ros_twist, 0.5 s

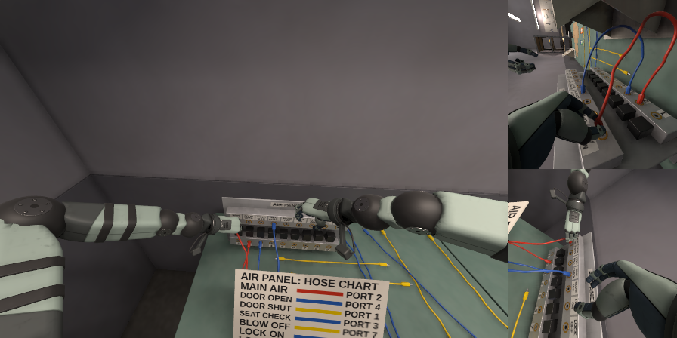R 482 -117 1172, 25 -1 -97, 57 81 14, 36, tips 12 15 104, 20 63 105, 6 64 105, -8 34 55. L 537 124 1041, 65 -3 -76, -1 100 -5, 3, tips 12 -28 105, 13 -49 105, 6 -38 53, -8 -37 47. Base. Camera 142 10 1597, 81 9 -58, 11 -99 0

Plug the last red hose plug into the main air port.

right_twist: {linear: {x: 0.000, y: 0.000, z: 0.000}, angular: {x: 0.00, y: 0.00, z: 0.00}}
right_gripper: {position: 0.036}
right_thumb: {thumb_x: 0.000, thumb_y: 0.000, thumb_z: 0.000}
right_index: {index_x: 0.000, index_y: 0.000, index_z: 0.000}
right_middle: {middle_x: 0.000, middle_y: 0.000, middle_z: 0.000}
right_ring: {ring_x: 0.000, ring_y: 0.000, ring_z: 0.000}
left_twist: {linear: {x: 0.005, y: 0.001, z: -0.010}, angular: {x: 0.00, y: 0.04, z: 0.00}}
left_gripper: {position: 0.000}
left_thumb: {thumb_x: 0.000, thumb_y: 0.000, thumb_z: 0.000}
left_index: {index_x: 0.000, index_y: 0.000, index_z: 0.000}
left_middle: {middle_x: 0.000, middle_y: 0.000, middle_z: 0.000}
left_ring: {ring_x: 0.000, ring_y: 0.000, ring_z: 0.000}
cmd_vel: {linear: {x: 0.000, y: 0.000}, angular: {z: 0.000}}
